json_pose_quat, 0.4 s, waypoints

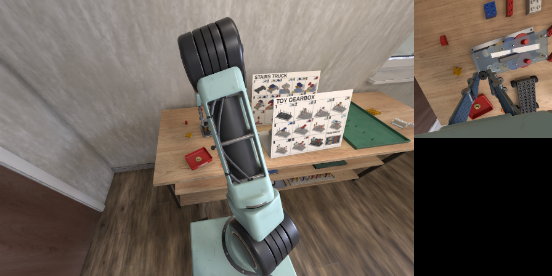R 572 52 103, 1 0 -100, 8 -100 0, 23. Base. Head -8 48. Camera -2 124 604, 66 -9 -74, -14 -99 0
{"arm": {"position": [0.572, 0.052, 0.103], "rotation": [0.001, -0.999, -0.038, -0.003], "gripper": 0.023}, "base": [0.000, 0.000, 0.000], "head": [-0.138, 0.836]}

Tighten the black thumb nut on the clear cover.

{"arm": {"position": [0.572, 0.052, 0.102], "rotation": [0.001, -0.999, -0.039, -0.003], "gripper": 0.033}, "head": [-0.136, 0.834]}
